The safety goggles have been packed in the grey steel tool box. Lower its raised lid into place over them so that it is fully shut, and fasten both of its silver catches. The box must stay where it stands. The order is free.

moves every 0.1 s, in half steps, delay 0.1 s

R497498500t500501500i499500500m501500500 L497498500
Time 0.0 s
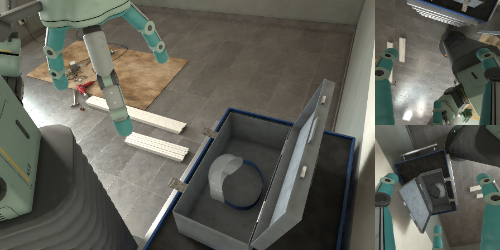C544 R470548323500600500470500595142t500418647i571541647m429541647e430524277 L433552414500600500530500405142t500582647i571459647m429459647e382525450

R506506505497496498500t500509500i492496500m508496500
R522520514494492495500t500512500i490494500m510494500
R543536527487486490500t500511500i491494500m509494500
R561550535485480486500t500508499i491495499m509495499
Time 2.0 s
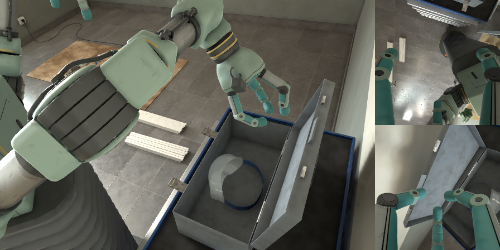C544 R533600357556577469433564539034t500470645i519511643m481511643e463553314 L433552414500600500530500405142t500582647i571459647m429459647e381525450

R528522513493490492500
R512510504
Rm495503501
hold
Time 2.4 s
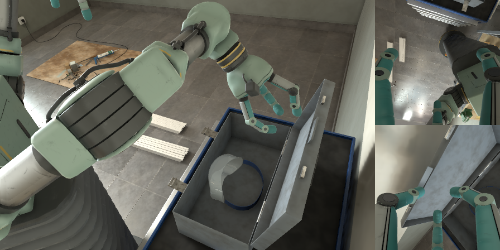C544 R537603359559574469434567534054t500465646i530517646m470517646e465556316 L433552414500600500530500405142t500582647i571459647m429459647e381525450

hold
hold
hold
R497496498
R495494496
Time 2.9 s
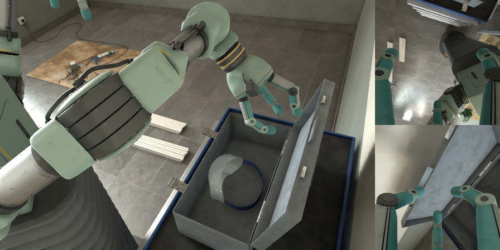C544 R537603359560574469434567534054t500465646i530518646m470517646e465556316 L433552414500600500530500405142t500582647i571459647m429459647e381525450

hold
R495496496
hold
hold
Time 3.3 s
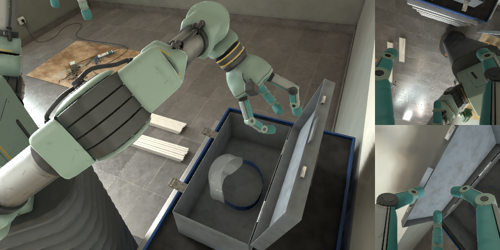C544 R537602359559574469434567534054t500465646i530518646m470517646e465555316 L433552414500600500530500405142t500582647i571459647m429459647e381525450

R520504487
R542510477
R554518468
R551520468
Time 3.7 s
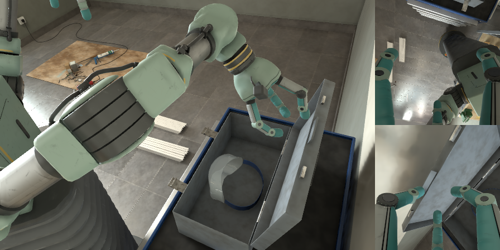C544 R543604356559574469434567534054t500465646i530518646m470517646e467559316 L433552414500600500530500405142t500582647i571459647m429459647e381525450

R539524474
R529526481
R512528491
R497526498
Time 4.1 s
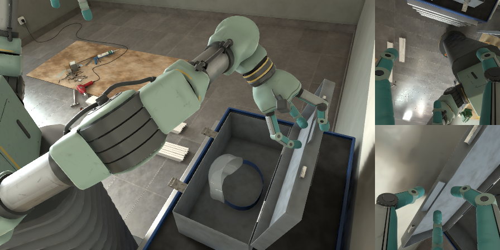C544 R550610352559575469434567534054t500465646i530518646m470517646e469564316 L433552414500600500530500405142t500582647i571459647m429459647e381525450

R484512505
R473498513502500501500
R461486523502500504500
R448482534
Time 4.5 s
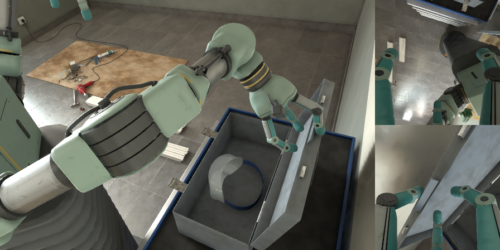C544 R546611354559575470433566535055t500464647i530518646m470517646e469563315 L433552414500600500530500405142t500582647i571459647m429459647e381525450

R434480546504500505500
R420482555504500508500t500502500
R408488564504500508500
R403496567504498508500t500502500
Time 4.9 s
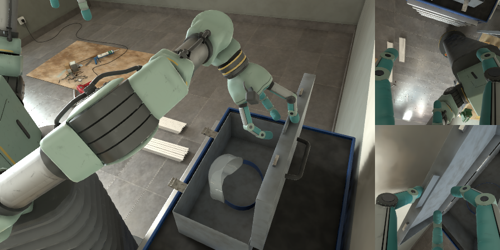C544 R532608364556578472431562536055t500464647i530518646m470517646e466557318 L433552414500600500530500405142t500582647i571459647m429459647e381525450

R406504563502498504500
R416510553498496499500
R427522541494492491500
R434538536494490485500
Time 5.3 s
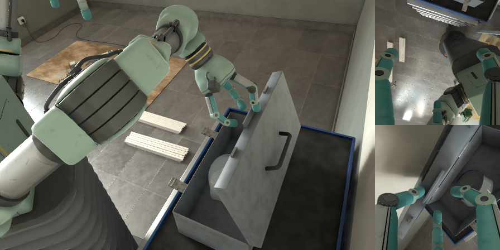C544 R516611375557577473430563533054t500465647i530518646m470517646e463554323 L433552415500600500530500405142t500582647i571459647m429459647e381525450

R432558534492488484500
R431574536493488482500t500499500i500498500
R433586533493490482500
R440594530493490482500i499497500
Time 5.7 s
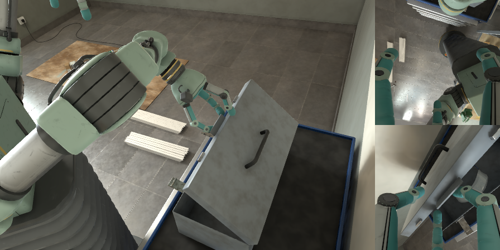C544 R503624382568569474436573525056t500465647i531520647m470518646e462557331 L433552414500600500530500405142t500582647i571459647m429459647e382525450

R451596523492490484500
R458594516494490485500i499496500
R467586511495490486500
R475578507497492488500i498495500
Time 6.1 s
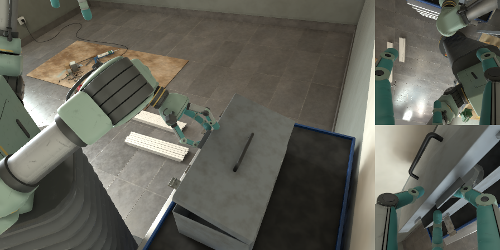C544 R495642386576560476443580518055t500465647i531519647m470518646e462567343 L433552415500600500530500405142t500582647i571459647m429459647e382525450

R483564503497492490500
R490550500499494492500i499495499
R494538498499496494500i499495499
R497528498498498496500
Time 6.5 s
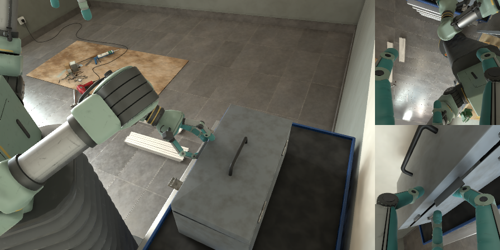C544 R493653387580555478447583515055t500465647i530518647m470518646e462575348 L433552415500600500530500405142t500582647i571459647m429459647e382525450

R497516498
hold
Ri500501500
hold
Ri501503500
hold
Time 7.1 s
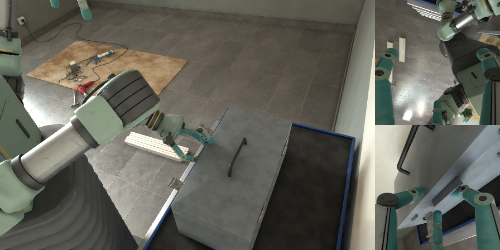C544 R493655387581554478447584514054t500464647i530517646m470518646e461577350 L433552415500600500530500405142t500582647i571459647m429459647e382525450

R497498498t500501500
R482498504
R464498511
R445504507502500501500
R437512498502500504500
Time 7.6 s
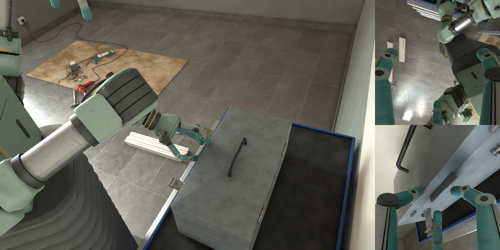C544 R488656388581555478447584514054t500465647i530517646m470518646e459576353 L433552415500600500530500405142t500582647i571459647m429459647e382525450

R441526476502500507500
R450536460503500510500
R458538442503500510500e523530475
R462532434503500510500
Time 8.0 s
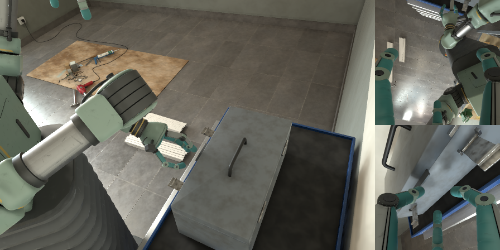C544 R478662382578559479443581515054t500465647i530517646m470518646e461580352 L433552415500600500530500405142t500582647i571459647m429459647e382525450

R466520428503500510500
R470504430503500510500
R482484450
R496464472500502503500
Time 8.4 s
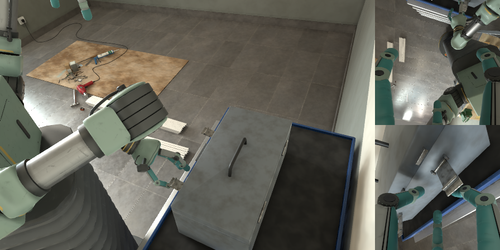C544 R473664370575564481438577517054t500465647i530517646m470518646e465580345 L433552414500600500530500405142t500582647i571459647m429459647e381525450

R507452488
R512448491
R518450489
R524454485i500498500
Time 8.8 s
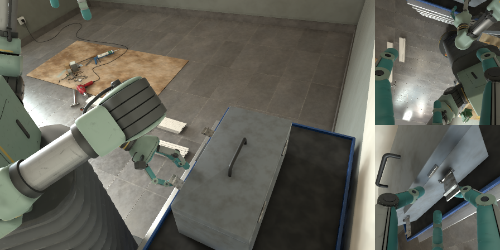C544 R475655368574564480438577517055t500465647i531519647m470518646e466573339 L433552415500600500530500405142t500582647i571459647m429459647e381525450

R526464482
R523474482i499497500
R518484486i499496500
R514490491i500496500
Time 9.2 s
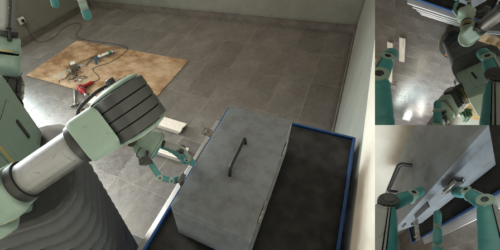C544 R479650366574564480438577517055t500465647i530519647m470518646e466568333 L433552414500600500530500405142t500582647i571459647m429459647e381525450

Ri500496500
Ri500496500
hold
hold
R484500515i500495500
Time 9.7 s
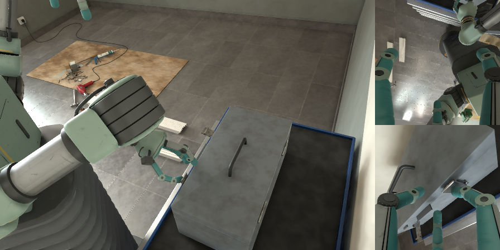C544 R480650366574564479438577517055t500465647i530519647m470518646e467568332 L433552415500600500530500405142t500582647i571459647m429459647e382525450

R471502536500502500500
R474514565500506500500i500498500
R493526584500510500500i500502500
R513542594500512500500
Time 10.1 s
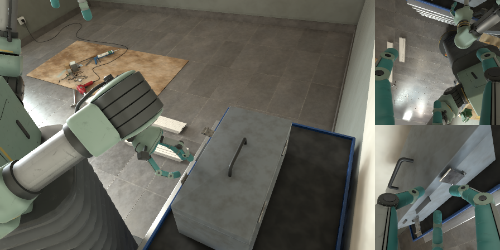C544 R477652374573564477439577519053t500465647i530515647m470518646e463572343 L433552414500600500530500405142t500582647i571459647m429459647e382525450

R528554590500512500500
R537556587501514498500i500501500
R546548586501514498500
R557530584503516500500
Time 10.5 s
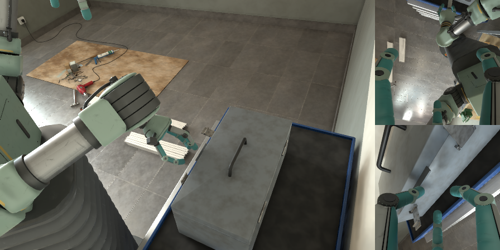C544 R482662392571564470441577524054t500465647i530517647m470518646e459585357 L433552415500600500530500405142t500582647i571459647m429459647e381525450

R564512575503514500500
R551486545501510498500
R528466516
R514450495
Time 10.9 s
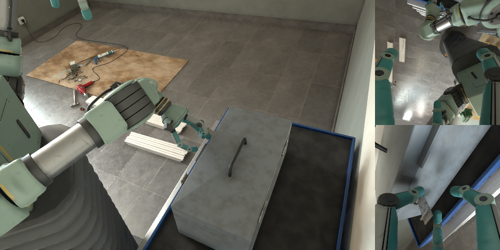C544 R492663404568564464443577530054t500465647i530517647m470518646e454590364 L433552415500600500530500405142t500582647i571459647m429459647e381525450

R511446488
R516448485
R523454482m500498500
R526464482m501497500
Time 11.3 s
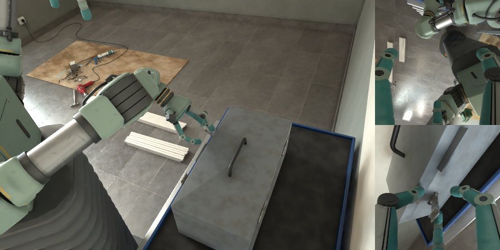C544 R495654403568564465443577529055t500465647i530517647m469520647e456583360 L433552414500600500530500405142t500582647i571459647m429459647e382525450

R525474483m501496500
R520484487
R513490490500500500500
R507494490m501496500
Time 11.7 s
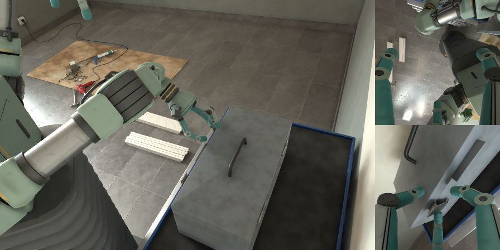C544 R500650401568564465443577529055t500465647i530517647m469519647e457581358 L433552415500600500530500405142t500582647i571459647m429459647e382525450

Rm501496499
hold
hold
R486492502t500496500i503502500m498498500
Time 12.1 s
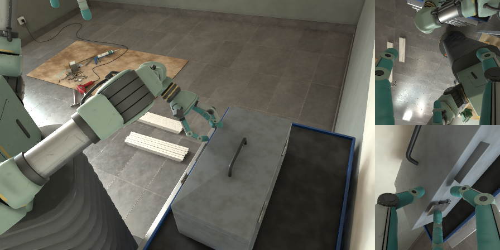C544 R500650400568564465443577529054t500465647i530517647m470518647e457581357 L433552415500600500530500405142t500582647i571459647m429459647e382525450

R472486511t500488500i510506500m489503500
R455474521t500480500i517510500m481510500
R448462524t500476500i521513500m478514500
R448448524m485511500
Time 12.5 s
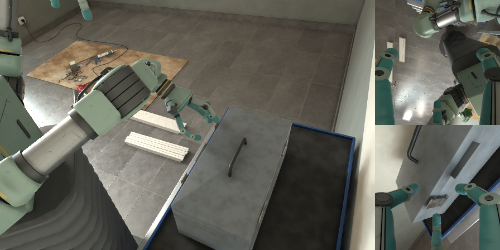C544 R494646403568564465443577529091t500446647i546526647m453525647e454578361 L433552414500600500530500405142t500582647i571459647m429459647e382525450

R455440521
R465434514
R473430510
R481426506
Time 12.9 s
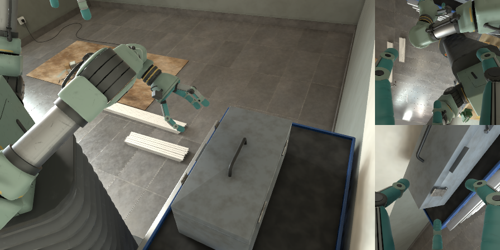C544 R487636407568564465443577529110t500437647i554531647m446531647e450572363 L433552415500600500530500405142t500582647i571459647m429459647e381525450

R486430502
R493450500
hold
hold
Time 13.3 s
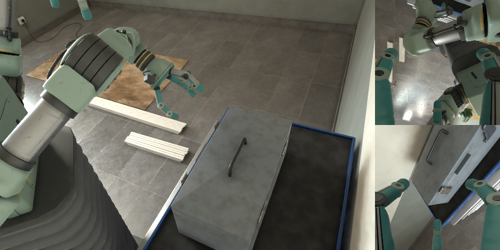C544 R485625408568564465443577529110t500437647i554532647m446531647e445563362 L433552414500600500530500405142t500582647i571459647m429459647e382525450

hold
hold
R498498496
hold
R498498493
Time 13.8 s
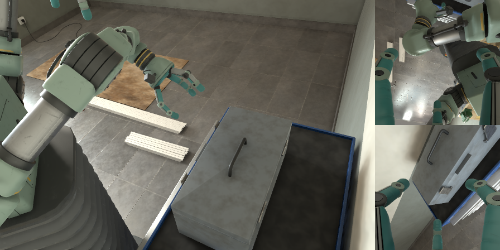C544 R485625408568564465443577529110t500437647i554532647m446531647e445563362 L433552415500600500530500405142t500582647i571459647m429459647e382525450

hold
hold
hold
hold
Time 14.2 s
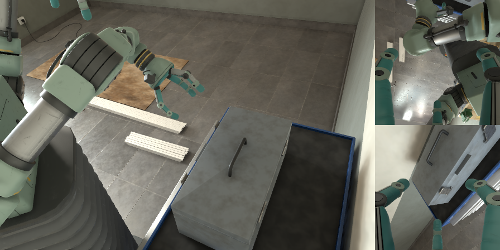C544 R485625408568564465443577529110t500437647i554532647m446531647e446563362 L433552415500600500530500405142t500582647i571459647m429459647e382525450

hold
hold
hold
hold
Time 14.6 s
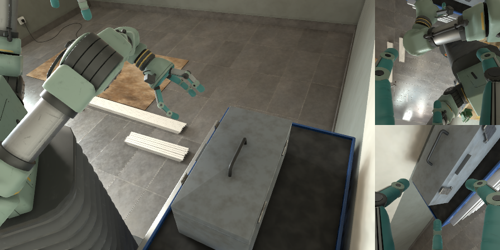C544 R485625408568564465443577529110t500437647i554532647m446531647e446563362 L433552415500600500530500405142t500582647i571459647m429459647e382525450

hold
hold
hold
hold
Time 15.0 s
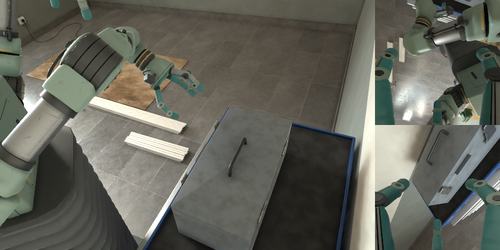C544 R485625408568564465443577529110t500437647i554532647m446531647e446563362 L433552415500600500530500405142t500582647i571459647m429459647e382525450

done
